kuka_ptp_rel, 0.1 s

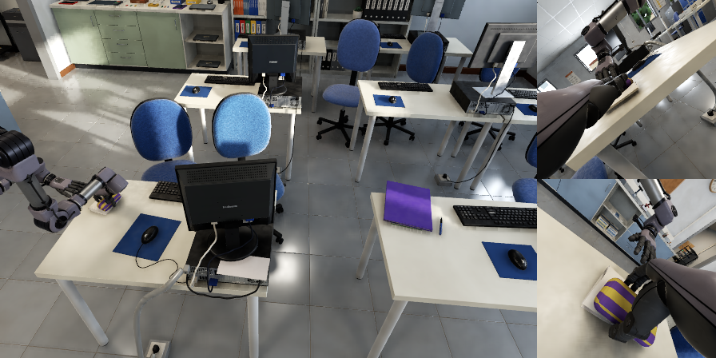R joints -3 -3 96 44 -87 -95, 379 -108 771, 15 18 -97, -4 98 17, 71, tips 15 4 124, 24 89 125, 5 90 125, -15 90 121, -37 89 109. L joints -3 2 87 65 -81 -94, 352 84 750, 6 -44 -90, -9 89 -44, 29, tips 56 -104 74, 30 -143 97, 5 -153 102, -20 -145 98, -44 -123 85. Torso joints 525. Base. Camera -517 -1301 1979, 73 25 -64, 34 -94 2

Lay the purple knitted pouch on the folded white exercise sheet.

R: PTP_REL {A1 -0.15, A2 0.02, A3 2.33, A4 -0.02, A5 -1.58, A6 1.49}
R: GRIP(70.9)
L: PTP_REL {A1 -0.62, A2 0.27, A3 2.59, A4 0.05, A5 -0.77, A6 1.82}
L: GRIP(29.1)
